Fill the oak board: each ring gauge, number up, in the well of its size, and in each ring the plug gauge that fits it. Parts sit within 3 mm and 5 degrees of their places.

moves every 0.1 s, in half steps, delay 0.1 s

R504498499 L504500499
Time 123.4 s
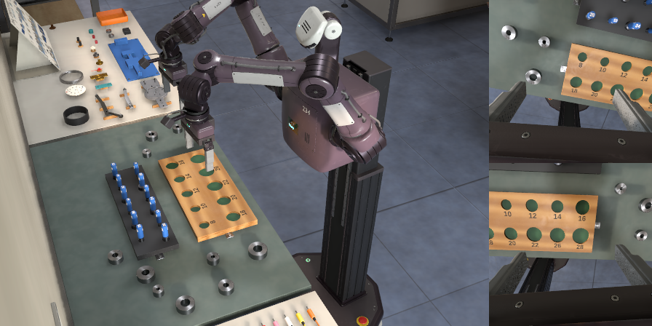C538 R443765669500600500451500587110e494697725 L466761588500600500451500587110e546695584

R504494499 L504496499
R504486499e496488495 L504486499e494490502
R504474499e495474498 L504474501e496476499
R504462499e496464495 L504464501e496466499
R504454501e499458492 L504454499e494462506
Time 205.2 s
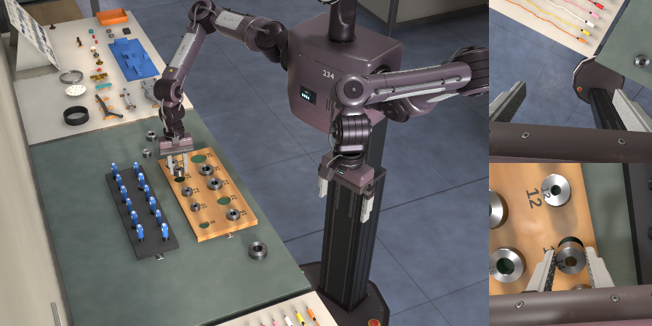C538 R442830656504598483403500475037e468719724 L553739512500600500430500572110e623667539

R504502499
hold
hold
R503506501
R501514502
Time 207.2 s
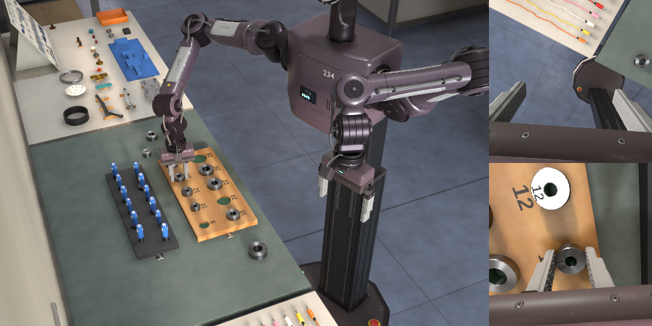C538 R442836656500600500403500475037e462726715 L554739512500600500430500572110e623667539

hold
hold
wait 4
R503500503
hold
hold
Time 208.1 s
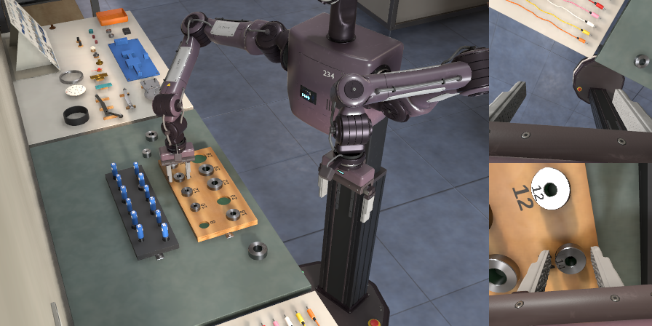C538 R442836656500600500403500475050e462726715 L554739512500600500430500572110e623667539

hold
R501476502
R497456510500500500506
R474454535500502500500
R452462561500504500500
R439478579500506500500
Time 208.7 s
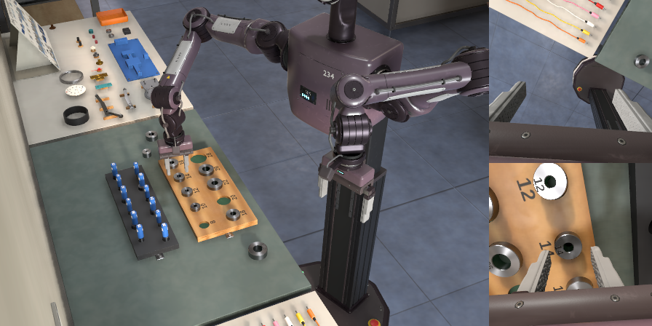C538 R439829659500600500403500476052e464723719 L554739512500600500430500572110e623667539

R434492585500506500500
R432500585500506500500
R432500583
R435498580500504500500
R443496573501506502500
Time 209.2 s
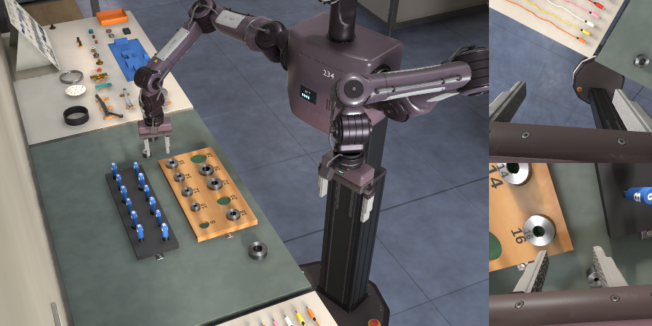C538 R420826682500600500402500481056e468718724 L553739512500600500430500572110e623667539

R458496555501504502500
R473498537
R489498517
R499498503
hold
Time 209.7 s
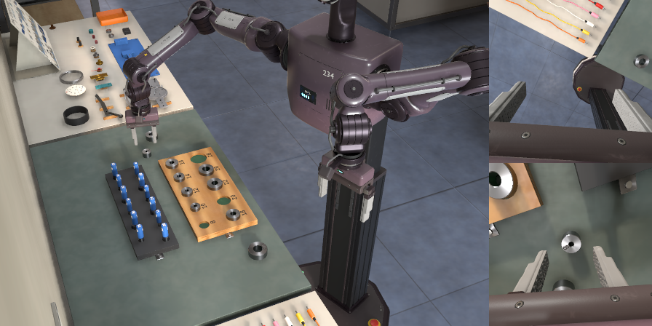C538 R409826695500600500401500483056e467719723 L553739512500600500430500572110e623667539

hold
hold
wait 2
R502496499
hold
hold
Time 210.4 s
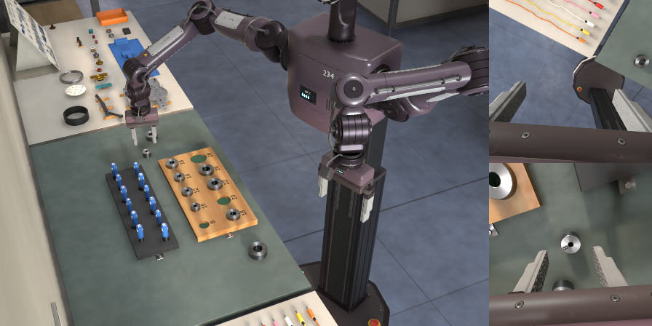C538 R409826695500600500401500483056e467719723 L553739512500600500430500572110e623667539

hold
R504524501500502500494
R506548500
R504550499
R502540499
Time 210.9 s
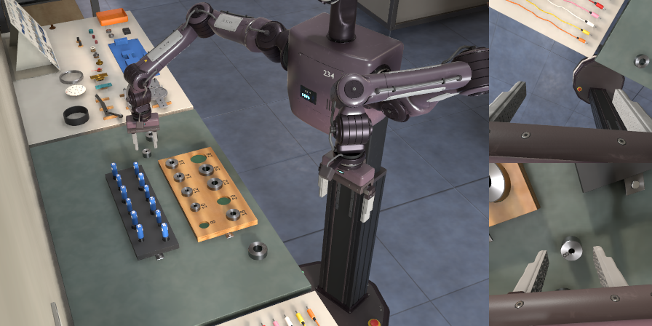C538 R409833695500600500401500484056e466721721 L554739512500600500430500572110e623667539

R503526501500500500487
R503512501
R504504499
hold
hold
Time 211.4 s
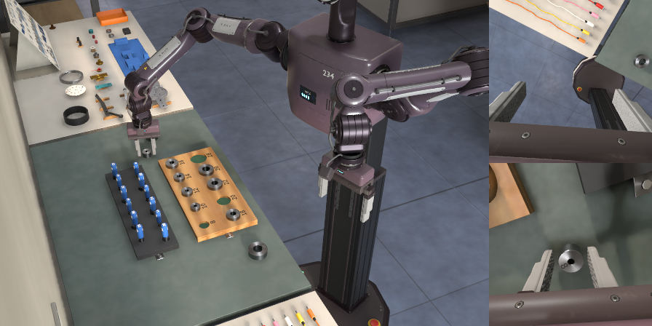C538 R409839695500600500401500484042e464724719 L554739512500600500430500572110e623667539

R503498501501500502460
R503498501501500502460
R503498501500500500469
hold
hold
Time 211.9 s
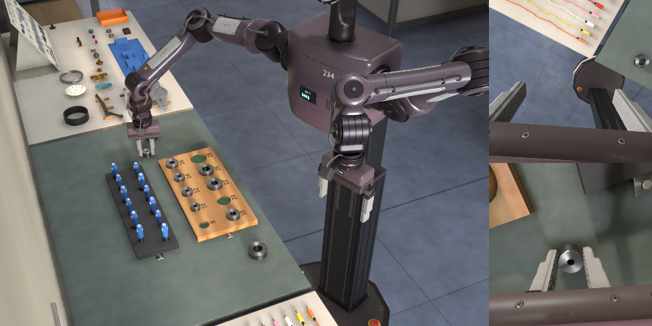C538 R409839695500600500401500484031e464724719 L553739512500600500430500572110e623667539

hold
R504478499
R509458490498500501500
R522450467496504501500
R536452441496506499500
R547466422496506499500
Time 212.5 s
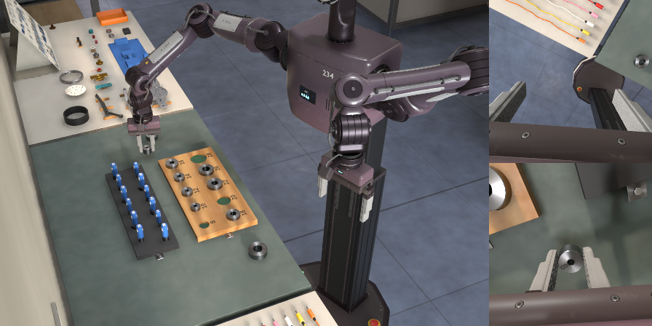C538 R411832692500600499401500486031e466720722 L553739512500600500430500572110e623667539

R553484416496506499500
R554494411496508499500
R554498411496508499500
R554500411496506499500
R556498411496506499500
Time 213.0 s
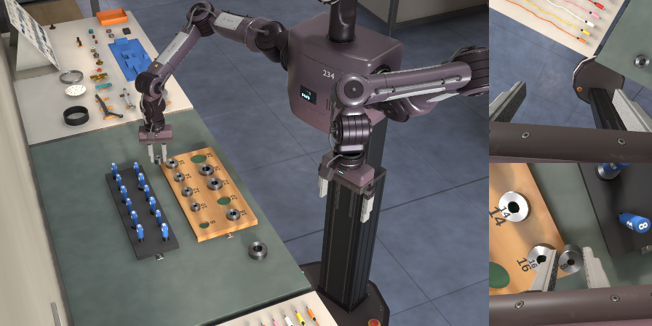C538 R425827668500600495400499492031e466720721 L553739512500600500430500572110e623667539

R556496412496508499500
R554498411494508500500
R554498411494506500500
R554498413496506499500
R554498411496506499500e475534447
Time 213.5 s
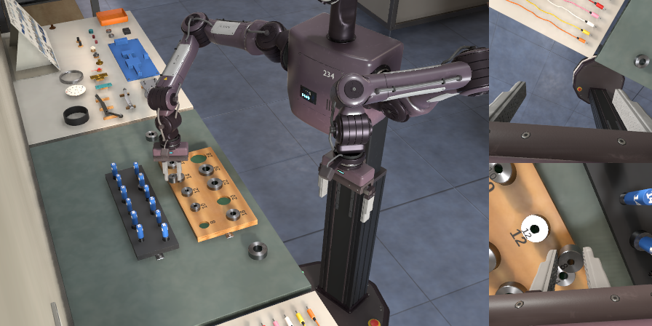C538 R439828643499600490400499499031e461727714 L554739512500600500430500572110e623667539

R554498411496506499500e475532441
R554496411496508499500e478534438
R554498413496508499500e481536435
R554498413494506502500
R553498416494506502500
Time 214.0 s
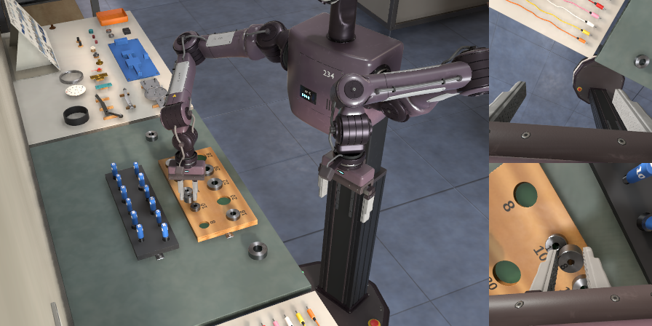C538 R454828618499599486400500506031e455737698 L554739512500600500430500572110e623667539

R548500424496506499500
R538504438496506499500
R525510462
R513516483
R505512496
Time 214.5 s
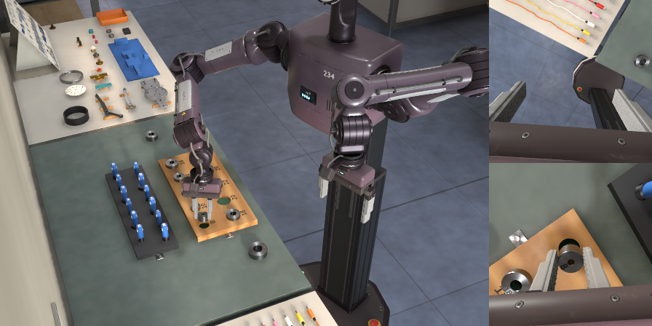C538 R465829599498599483401500511031e454745683 L554739511500600500430500572110e623667539

hold
hold
hold
hold
R501498502500502500500
R498502501
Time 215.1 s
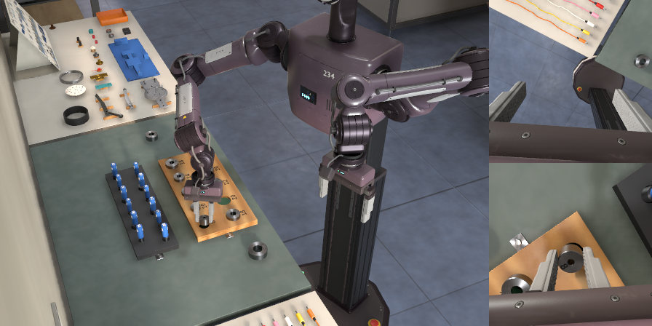C538 R466831598498598483401500511031e454746682 L554739512500600500430500572110e624667539

R496512501
R497514503
R500506506
R503502508
R502504506
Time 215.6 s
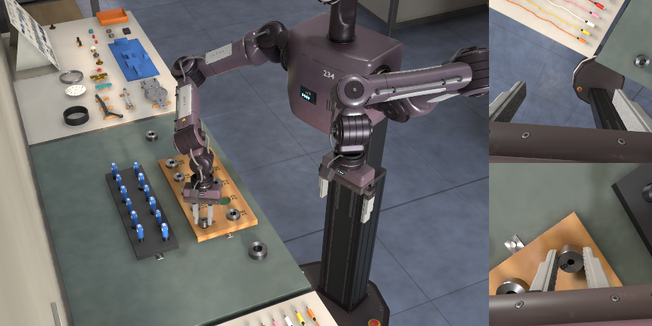C538 R465833599498598483401500512031e455747682 L554739511500600500430500572110e623667539

R501508502504500499500
R500506500514500497500
R502506499523500498500e494500434
R501504497523500498500e492488429
R499502498516500498500
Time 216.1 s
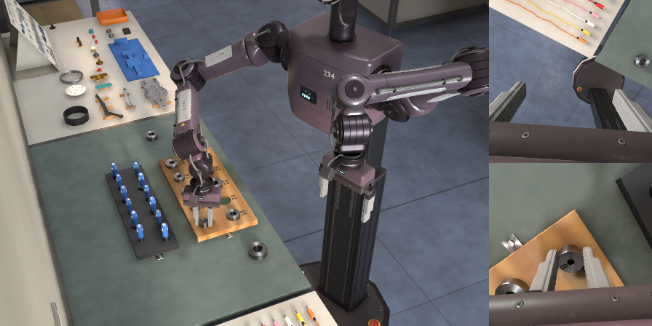C538 R465835599499600492401500512031e454747675 L554739512500600500430500572110e623667539

hold
hold
hold
R500500500500500500500
hold
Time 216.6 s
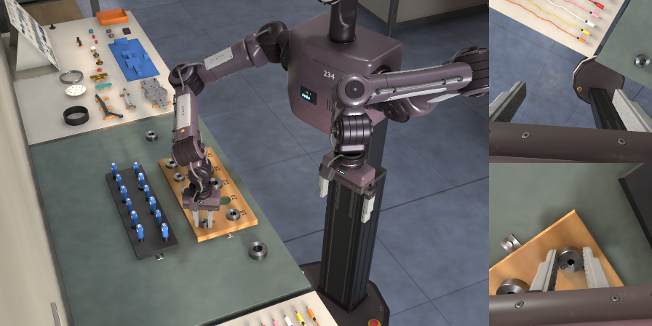C538 R465836598500600500401500512031e454746668 L554739512500600500430500572110e624667539

hold
R500500500498500501513
hold
hold
hold
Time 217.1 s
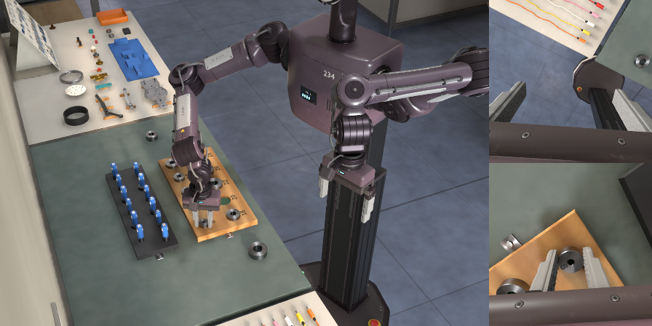C538 R465836598500600500401500512031e454746668 L554739512500600500430500572110e623667539

hold
hold
hold
hold
hold
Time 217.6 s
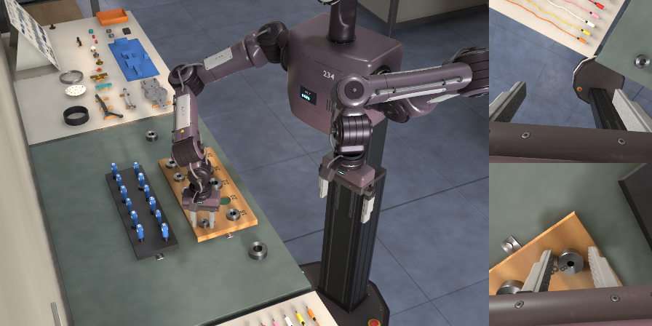C538 R465836598500600500401500512044e454746668 L554739511500600500430500572110e624667539

hold
R499500504
hold
hold
hold
R503478501e493480492
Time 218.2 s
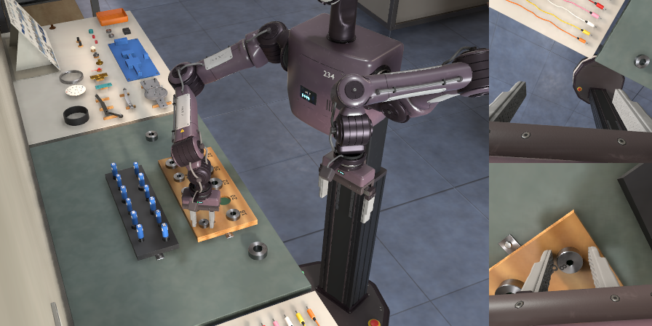C538 R465836598500600500401500512044e454746669 L554739511500600500430500572110e623667539

R509456497500498500538e486462486
R535452479500492500500e488456460
R567464462500486500500e493456432
R584478449500484500500e504462414
R589492445500484500500e514462402
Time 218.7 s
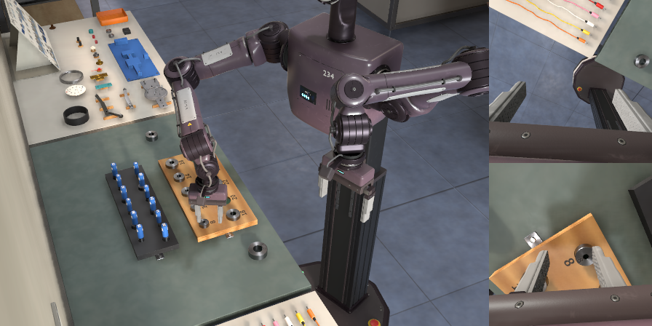C538 R472827594500600500400500506061e451737661 L554739512500600500430500572110e623667539

R591498445500484500500e527466395
R589498445500484500500e535480405
R584498449500484500500
R576498456500484500500
R558498467500488500500
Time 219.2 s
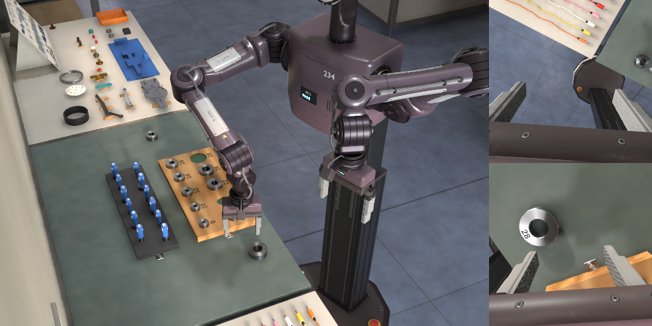C538 R497826578500600500400500491082e459731635 L554739511500600500430500572110e624667539

R540500480499492498500e527494461
R518500491
R504498501
hold
hold
